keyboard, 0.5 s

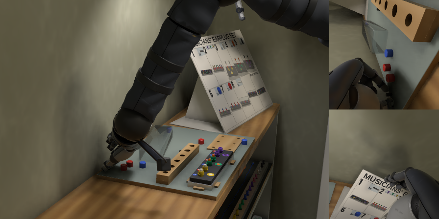R 174 102 1406, 0 100 0, -74 0 68, 96, tips 15 -12 123, 21 106 124, 4 106 125, -13 107 122, -28 104 102. L -115 422 1046, -60 74 31, -42 4 -91, 4, tips 15 -33 124, 16 -60 125, 6 -43 74, -10 -40 66, -22 -39 59. Camera 446, 1 27 96, 100 -3 0

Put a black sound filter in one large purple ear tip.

L> x3 thumb 0 -8 0 index 0 6 0
